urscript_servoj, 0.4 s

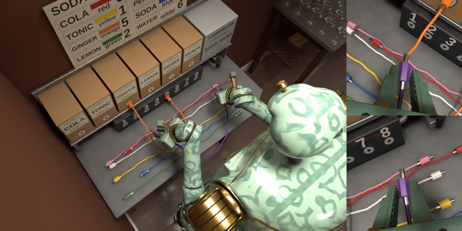R joints 0 14 -26 127 20 -108 74, 407 -196 156, 62 -16 -77, -24 -97 1, 18. L joints 4 1 -31 126 13 -126 87, 400 155 190, 58 27 -77, 41 -91 -1, 18. Torso joints 479. Base. Camera 54 369 1212, 33 -27 -90, -61 -79 2
servoj([0.0067, 0.2374, -0.4474, 2.2128, 0.3419, -1.8867, 1.2924]) # right
rq_move(214) # right
servoj([0.0755, 0.0138, -0.5456, 2.1954, 0.2275, -2.1952, 1.5100]) # left
rq_move(214) # left
set_torso([0.479])
set_base([0.000, 0.000, 0.0000])

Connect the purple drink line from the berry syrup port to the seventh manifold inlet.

servoj([0.1892, 0.2799, -0.5910, 1.8778, 0.3442, -1.5376, 1.1421]) # right
rq_move(255) # right
servoj([0.2650, 0.0164, -0.6028, 2.0543, 0.3968, -2.0950, 1.3438]) # left
rq_move(255) # left
set_base([0.000, 0.000, -0.0001])
